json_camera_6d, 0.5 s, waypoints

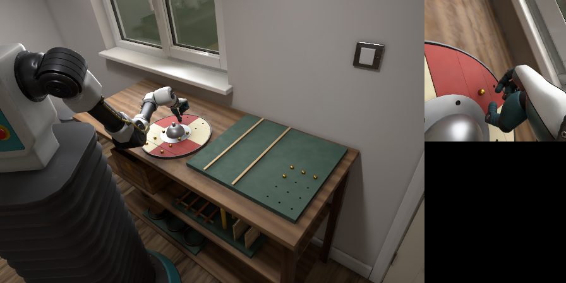R -150 -119 1455, 33 72 61, 4 -65 76, 10, tips 18 29 107, 18 64 108, 7 43 70, -10 42 60, -21 39 55. Base. Camera 814, -11 -79 -60
{"arm": {"position": [-0.150, -0.119, 1.455], "rotation": [-0.944, 0.226, 0.241, 0.036, -0.654, 0.755], "gripper": 0.010, "thumb": [0.018, 0.029, 0.107], "index": [0.018, 0.064, 0.108], "middle": [0.007, 0.043, 0.070], "ring": [-0.010, 0.042, 0.060], "little": [-0.021, 0.039, 0.055]}, "base": [0.000, 0.000, 0.000]}

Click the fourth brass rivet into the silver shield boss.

{"arm": {"position": [-0.069, -0.082, 1.374], "rotation": [-0.897, 0.065, 0.437, 0.297, -0.645, 0.704], "gripper": 0.010, "thumb": [0.018, 0.029, 0.107], "index": [0.017, 0.064, 0.108], "middle": [0.006, 0.043, 0.074], "ring": [-0.010, 0.041, 0.065], "little": [-0.021, 0.039, 0.059]}, "base": [0.000, 0.000, 0.000]}
